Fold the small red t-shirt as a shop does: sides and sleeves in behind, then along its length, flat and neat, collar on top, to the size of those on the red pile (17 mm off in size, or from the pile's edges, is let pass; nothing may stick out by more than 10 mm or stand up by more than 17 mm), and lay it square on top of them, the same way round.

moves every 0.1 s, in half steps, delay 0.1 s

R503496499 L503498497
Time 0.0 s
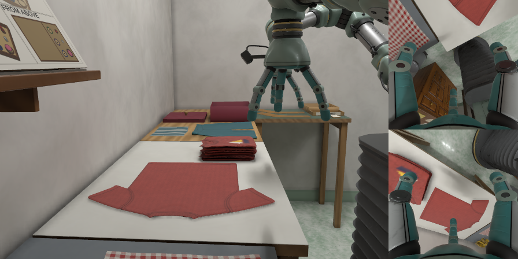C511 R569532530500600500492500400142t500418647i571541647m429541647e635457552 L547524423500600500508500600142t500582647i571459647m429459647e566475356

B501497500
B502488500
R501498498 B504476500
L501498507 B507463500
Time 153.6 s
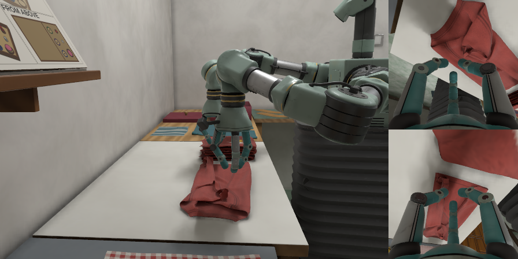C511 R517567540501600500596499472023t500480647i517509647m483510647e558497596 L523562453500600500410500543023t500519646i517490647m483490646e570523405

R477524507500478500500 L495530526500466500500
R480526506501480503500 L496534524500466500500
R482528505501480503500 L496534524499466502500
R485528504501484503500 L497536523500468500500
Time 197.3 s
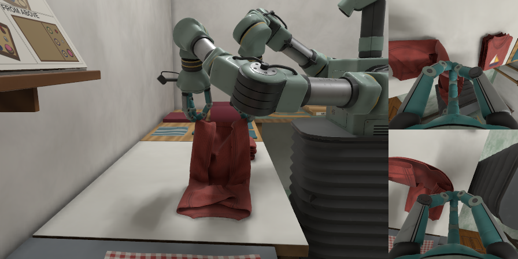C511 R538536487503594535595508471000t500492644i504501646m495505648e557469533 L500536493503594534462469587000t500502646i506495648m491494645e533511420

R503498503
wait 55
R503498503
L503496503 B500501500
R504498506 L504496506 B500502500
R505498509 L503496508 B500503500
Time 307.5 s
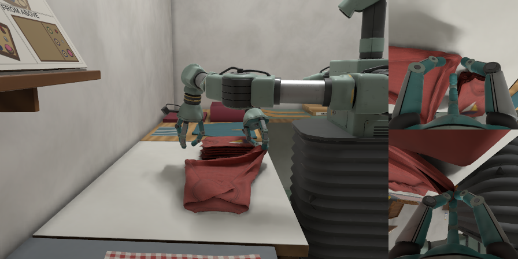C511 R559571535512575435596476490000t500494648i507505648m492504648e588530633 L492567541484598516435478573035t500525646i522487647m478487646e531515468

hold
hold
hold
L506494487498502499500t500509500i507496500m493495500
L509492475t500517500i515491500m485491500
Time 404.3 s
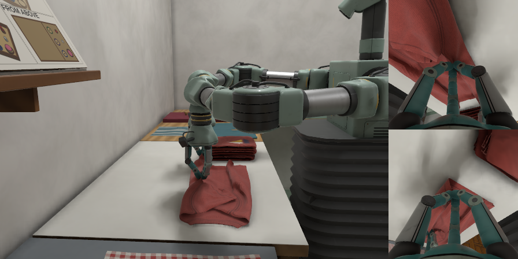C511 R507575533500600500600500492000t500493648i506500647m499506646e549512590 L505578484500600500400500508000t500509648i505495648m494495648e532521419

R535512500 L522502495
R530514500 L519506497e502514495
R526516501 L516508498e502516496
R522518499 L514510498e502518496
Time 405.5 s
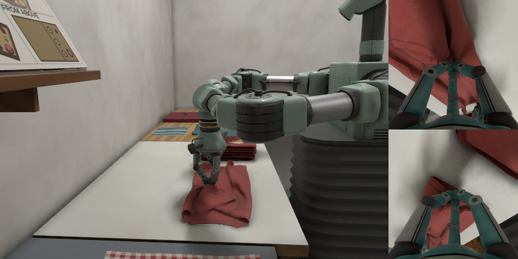C511 R516582533500600500600500492000t500493648i506500647m499506646e551517594 L510582483500600500400500508000t500509648i505495648m494495648e533525416

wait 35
R502500501t500524484i471487477m524482477 L502500501i473518476m531518474
Rt500515490i480492486m515487486 Lt500482489i482513485m521513483
R502502501t500500496i497502496m499497496 Lt500498496i499503495m503503494
Rt500491499i508509500m487503500 Lt500508498i510497499m492496498
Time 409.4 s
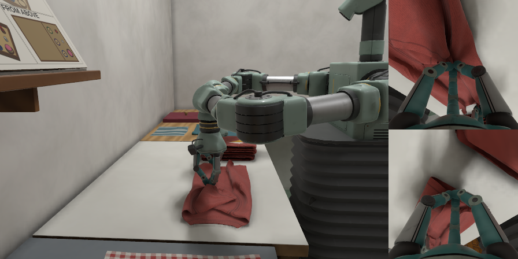C511 R516583533500600500600500492000t500491647i506500646m498506646e551518594 L510583483500600500400500508000t500510648i505495647m494496648e533526416

Rt500490500i509509501m486504501 Lt500509499i512496500m490495499
R502496501t500493501m489503502 L503496499t500509500i513495501m489494500
R502488501m495501501 L503478499t500504501i506497501m494497501
R503478499 L503458499i501499500m499499500
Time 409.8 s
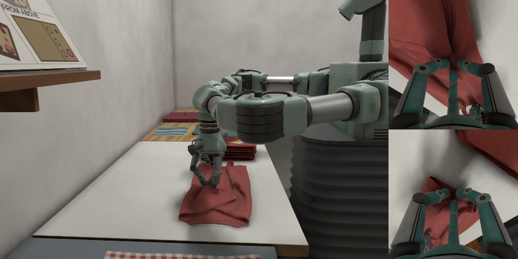C511 R516583533500600500600500492018t500482647i514508647m485509647e551518594 L510583483500600500400500508020t500519646i516491646m484491646e533526416

R504470500 L502446501500504500500t500499500
R504468500 L502448501500510500500i499500500
R506466501 L502456501500520500500
R504466500 L501462503500528500500
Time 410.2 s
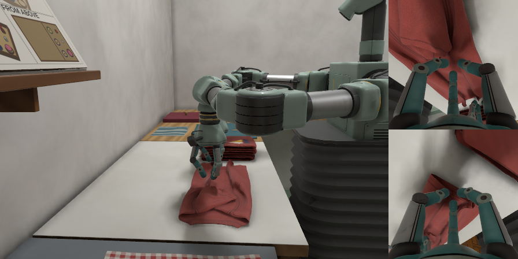C511 R517579533500600500600500492019t500482647i515508647m485509647e551515594 L510575483500600500401500512020t500518647i516491646m484491646e533520416

R507468499500502500500 L501466503500536500500
R509472500500506500500 L500466504500540500500
R513474499500512500500 L499468506500544500500
R516474498500514500500 L499468508500546500500
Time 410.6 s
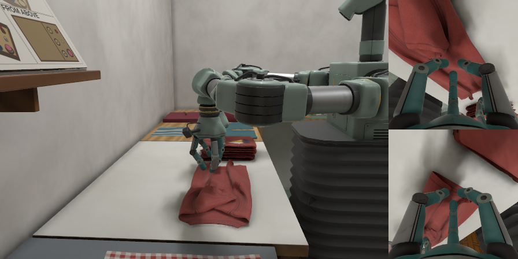C511 R517575533500600500600500490019t500482647i515508647m485509647e551513594 L510571483500600500404500528020t500518647i516491646m484491646e533517417

R523474497500518500500 L498470510500548500500
R528474497500518500500 L495472511499550502500
R533474495500518500500 L494474513500550500500
R537476495500518500500 L493478515500550500500
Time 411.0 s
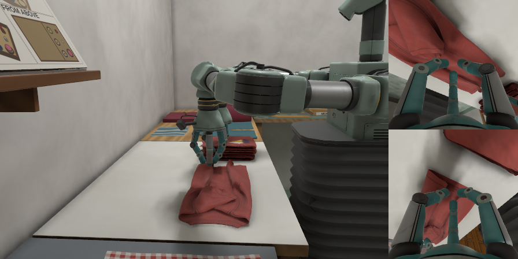C511 R520571532500600500598500481019t500482647i515508647m485509647e552511595 L509567485500600500414500552020t500518647i516491646m484491646e533512418

R544478494500518500500 L493480516500550500500
R547480493500518500500 L492482518500550500500
R550482492500516500500 L491484520500548500500
R552486492500516500500 L491486520500546500500
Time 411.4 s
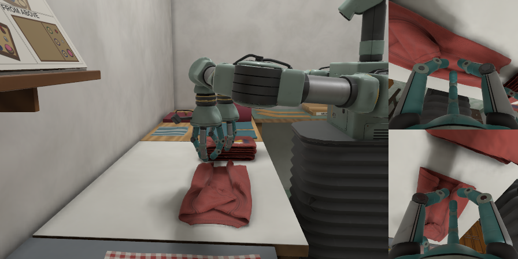C511 R527568532500600500596500472019t500482647i515508647m485509647e553510597 L508564487500600500431500572020t500518647i516491646m484491646e532508421

R552488492500514500500 L491490520502542501500
R552490492500514500500 L493490521502540501500
R549492493500514500500 L492494518502536501500
R547494493500512500500 L493494516499532502500
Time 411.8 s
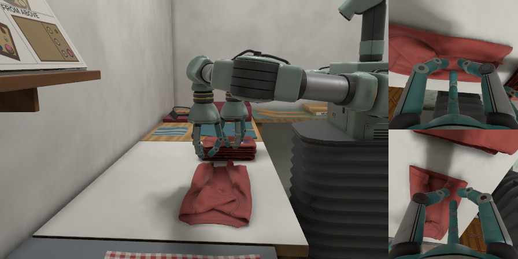C511 R534567530499600500594501465019t500482647i515508647m485509647e553510598 L506563490500600500449500586020t500518647i516491646m484491646e532506424

R543496493500510500500 L493496515499528502500
R537496495500508500500 L495496515499524502500
R526498496 L498496510500516500500
R516498498 L499498506500510500500
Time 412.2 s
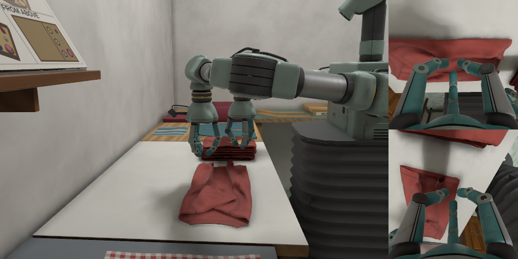C511 R541566529499600500591501459019t500482647i515508647m485509647e554511598 L505563493500600500464500593020t500518647i516491646m484491646e531504428

hold
hold
hold
R503502499t500496500i503502500m497502500 L501498512t500505500i504498500m496498500
R503506497500496500500t500491500i508505500m492505500 L502498525500498500500t500512500i510494500m490494500
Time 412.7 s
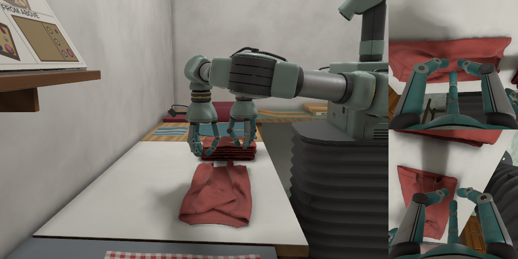C511 R541566529499600500591501459019t500482647i515508647m485509647e554511598 L504563493500600500466500594021t500518647i516491646m484491646e531504428

R503512497500494500500 L502500540
R504514495500492500500 L501502551500496500500
R504518495500490500500 L500506559
R504520495500490500500 L500510564500496500500
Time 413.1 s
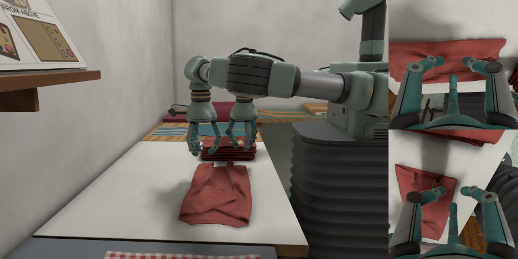C511 R542568529499600500592501461036t500474647i522513647m478513647e553512598 L504563498500600500465500594042t500530647i525486646m475486646e530504433

R504522495500488500500 L500516568500496500500
R504524495500488500500 L500520570500496500500
R507526494501486498500 L500524570502496501500
R507528494501486498500 L500526568502494501500
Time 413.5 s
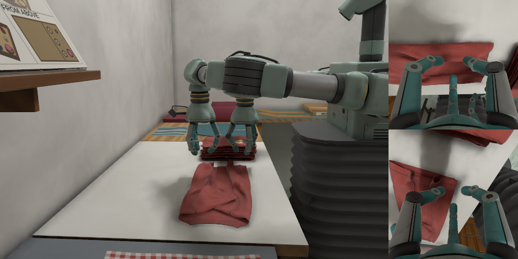C511 R542572528500600500594500467038t500473647i523513647m477514647e553514597 L504566509500600500463501593044t500530647i526485646m474485646e529507445

R505528494500486500500 L499530565e498536569
R505526494500486500500 L501532562500494500500
R505524494500488500500 L502538555
R505524494500488500500 L502542549499496502500
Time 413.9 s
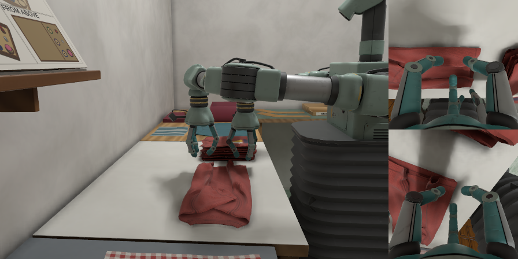C511 R542576528500600500596500473038t500473647i523513647m477514647e552516597 L503570518501600500460500592044t500530647i526485646m474485646e529510453

R505522494500490500500 L501546542501496503500
R505520494500490500500 L501546538
R504516495500492500500 L500542530502496501500
R504512495500492500500 L502536525
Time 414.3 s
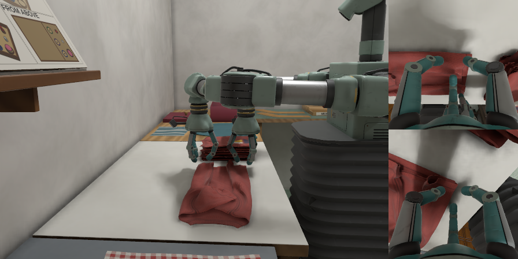C511 R543580527500600500598500479038t500473647i523513647m477514647e552518596 L503577526500600500458500591044t500530647i526485646m474485646e529515460

R503508497 L502524514
hold
hold
hold
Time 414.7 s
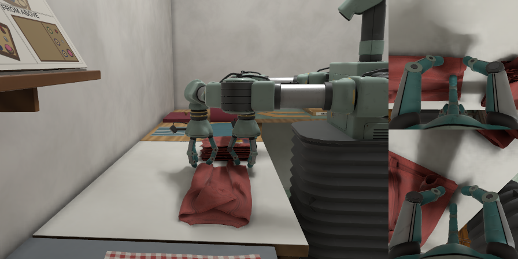C511 R543582527500600500598500483038t500473647i523513647m477514647e552520596 L503582529500600500457500590044t500530647i526485646m474485646e530518464

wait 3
R501498498 L502498496
hold
hold
R501500498 L500500496t500503500i503499500m497499500
R501502498 L497502497
R501506498 L495506496
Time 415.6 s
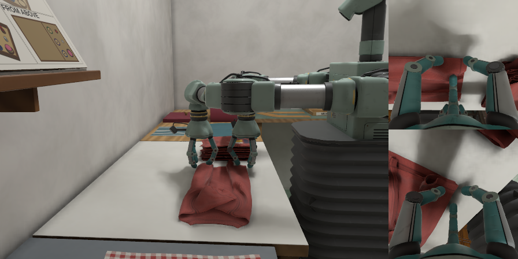C511 R543582526500600500598500483038t500473647i523513647m477514647e552520595 L503582529500600500457500590048t500532647i528484646m473484646e530519463

R501510498 L495508496i501499500m499499500
R501512498 L499510497
R501512498 L499512497
R501510498 L501510498
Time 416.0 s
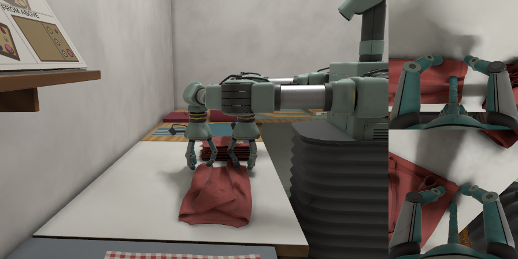C511 R543584526500600500598500483038t500473647i523513647m477514647e552521595 L502584529500600500457500590050t500533647i529484646m472484646e530519463

R503508499 L501510498
hold
R503502499
hold
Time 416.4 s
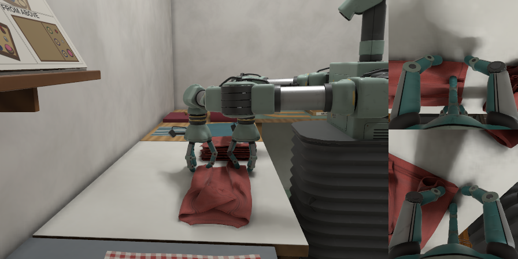C511 R543585526500600500598500483038t500473647i523513647m477514647e552522595 L502585529500600500457500590050t500533647i529483646m472483646e530521464

hold
Rt500499500
Rt500505500i495497500m504498500 L503500499499500502500t500496500i497502500m503502501
R500500500500498500500m504497500 L504500500t500495500i496502500
Rt500505500i495497500m504497500 L506502501t500495500i496502500m504502500
R497500501t500506500i494497500m504497500 Lt500495500i496502500m504503500
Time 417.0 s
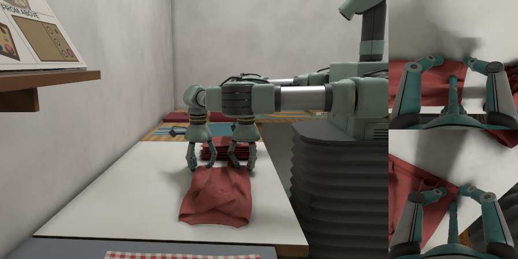C511 R543586526500600500599500483029t500477647i519511647m480511647e552522595 L502585529500600500457500590043t500528647i525485646m474484647e530521464

R497502501i494497500m505497500 L504502500t500495500i496502500m504503500
R496502500t500506500i494497500 L505502498t500495500i496502500m504503500
Rt500506500i494497499m505497500 L507502499t500495500i496503500m504503500
R498502499t500506500i494497500m505497500 Lt500495500i496503500
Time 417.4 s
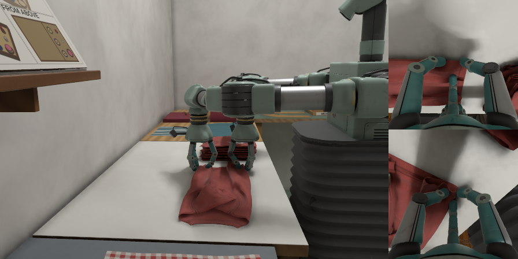C511 R542586527500600500599500483017t500483647i513507647m485509647e552522596 L503585529500600500457500590033t500522647i521488647m477486646e530521464

R498504499t500506500i495497500m505497500 L505502498t500495500i496503500m503503500
R498504499t500506500i495497500m505497500 L505502498t500495500i496502500m503503500
R498504499t500501499i494496499m506497499 L505504498t500495500i495502500m503503500
R498504499i494496499m506497499 L505504498t500495500i495502500m503502501
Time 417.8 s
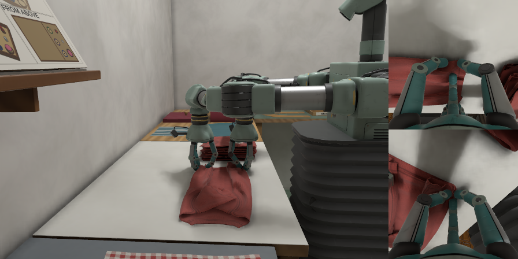C511 R541586527500600500599500483006t500488647i508505648m490506647e552522596 L504586529500600500457500590024t500516647i517490647m480488646e530521463

R498504499i494496499m506497499 L505502498t500495500i495503500m503502501
R496502500i497498498m506497499 L505502498t500495500i495503500m503503501
Ri496497497m503499498 L505504498t500495500i495503500m504503500
R496504500t500509496i485491490m514493491 L505504498t500495500i495503500m504503500
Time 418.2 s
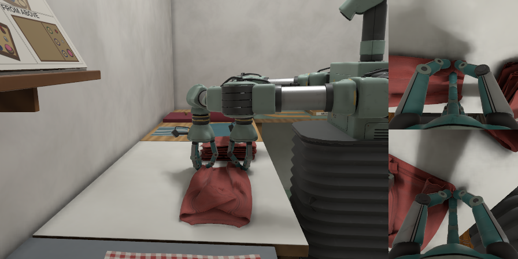C511 R541586527500600500599500483005t500487646i508504648m491504648e552522595 L505585529500600500457500590014t500510647i512493647m483489647e530521463

Rt500517491i475486482m523487483 L505504498t500495500i494503499m504503500
Rt500521487i469483474m529484476 L507504499t500494500i494503499m499500500
Ri470483475m529485477 Lt500494499i494503499
R501504498t500520488 L505502498t500493499i493504499
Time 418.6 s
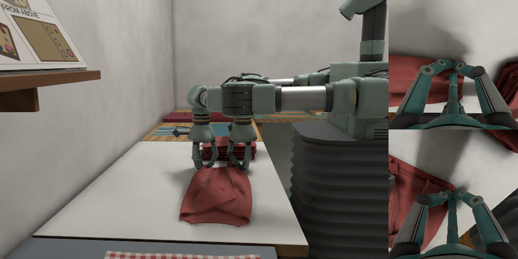C511 R540586527500600500599500483002t500489645i506503647m491503647e552522595 L505585529499600500457500590008t500507648i509494648m484490646e529521463

Lt500493496i491506495m506504498
L505504498t500484490i481512486m517511491
Lt500476483i471517476m526516483
Lt500475483i470519475m524514483
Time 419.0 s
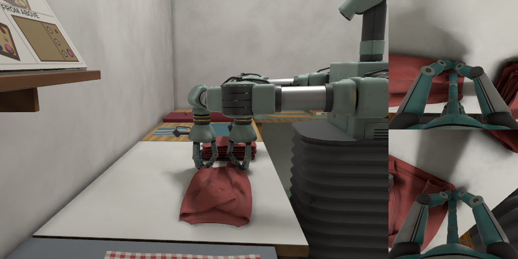C511 R540586527500600500599500483002t500489645i506503647m491503647e552522595 L505586529499600500457500590003t500506648i508494648m489494644e529521463

hold
R501502498
L504504500
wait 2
R501498498 L503498497
R502492496 L503492497501500498500
R501484494499500502500 L502484495
R502476490 L501476494503500497500i471519476
R501468487 L500470489505500498500
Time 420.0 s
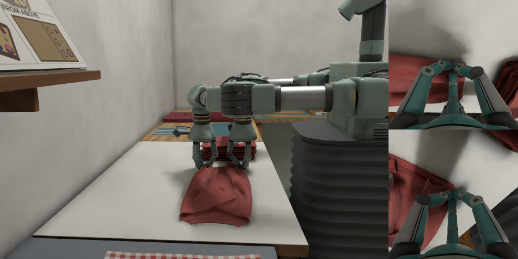C511 R540585526500600500599500483002t500489645i506503647m491502647e551521595 L505584528500600500457500590002t500505647i508493647m490494644e529520462

R503466484502500501500 L499466487507500499500
R502464481503500499500 L498466484509500500500
R501466478504500500500 L497466481509500500500
R502466477504500500500 L498466479510500498500
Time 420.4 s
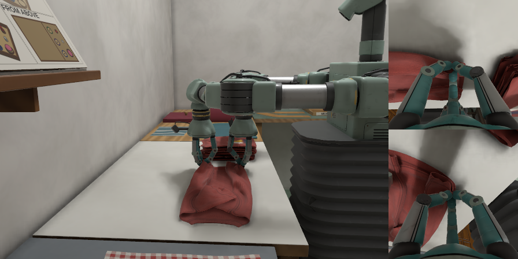C511 R540580524500600501599500483001t500490645i506503647m492501646e551518593 L505580527500600504457497590002t500505647i507493647m490494644e529518459

R502466477504500500500 L497468477510500498500
R502470477504500500500 L497470477509500500500
R500472476504500500500 L497472477509500500500
R499476478 L498476479
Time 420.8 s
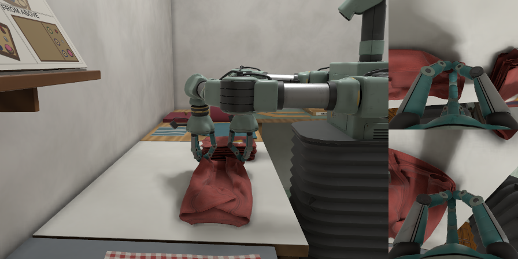C511 R540575521500600503599501483001t500490645i506503647m492501646e548514588 L504575523501600509457492590002t500505647i507493647m490494644e528516452

R500480480503500499500 L499480482507500499500
hold
hold
L502496496
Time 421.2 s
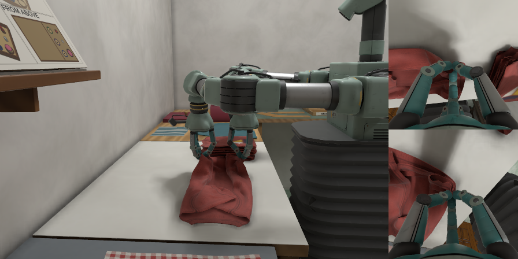C511 R540573518500600504599500483001t500490645i506503647m492501646e548512585 L504573521502599512457490590002t500505647i507493647m490494644e528516449

hold
hold
R502492495502500501500 L502492495
R503486488 L500488489502500501500
R502480481 L499480482504500500500
